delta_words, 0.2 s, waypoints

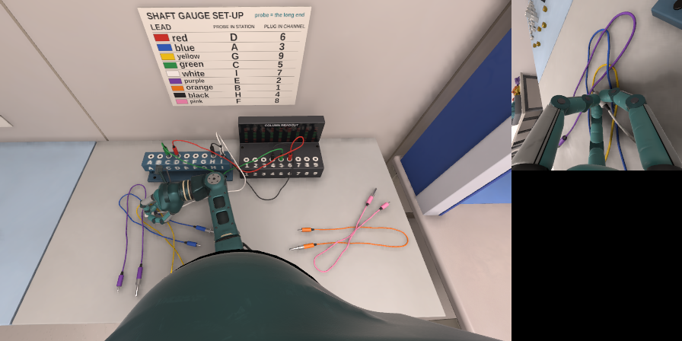R -335 701 315, -75 64 -15, 63 77 13, 3, tips 0 -3 147, 11 6 151, -12 7 152. Base. Camera 1585, 0 83 56, 100 0 0

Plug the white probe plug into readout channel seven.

R right 17 up 7 away 4 tipaway 0 close 3t500503498i483491490m517490490 B500500500
